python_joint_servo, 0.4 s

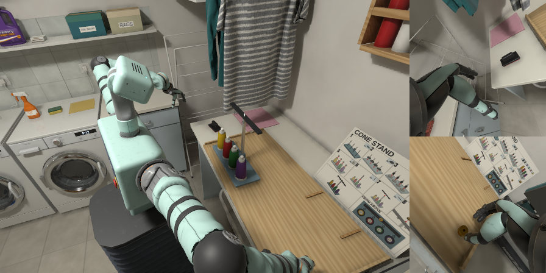R joints 46 117 -92 111 99 -2 6, 320 -544 69, 0 1 -100, 100 -3 0, 38, tips 13 14 105, 20 65 106, 6 65 105. L joints 28 126 -37 128 88 -47 79, 382 442 228, 0 0 -100, -94 -34 0, 81, tips 13 10 103, 18 -89 104, 3 -90 105. Torso joints 298. Base. Camera -52 -672 861, 38 70 -60, 86 -51 -6
right.servo_j([0.799, 2.037, -1.601, 1.942, 1.722, -0.038, 0.100])
right.gripper.move(0.038)
right.move_thumb(0.013, 0.014, 0.105)
right.move_index(0.020, 0.065, 0.106)
right.move_middle(0.006, 0.065, 0.105)
left.servo_j([0.490, 2.201, -0.646, 2.237, 1.541, -0.824, 1.372])
left.gripper.move(0.081)
left.move_thumb(0.013, 0.010, 0.103)
left.move_index(0.018, -0.089, 0.104)
left.move_middle(0.003, -0.090, 0.105)
torso.move(0.298)
base.move(0.000, 0.000, 0.000)

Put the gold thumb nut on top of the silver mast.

right.servo_j([0.762, 2.029, -1.568, 1.937, 1.644, -0.032, 0.177])
right.gripper.move(0.039)
right.move_thumb(0.013, 0.013, 0.105)
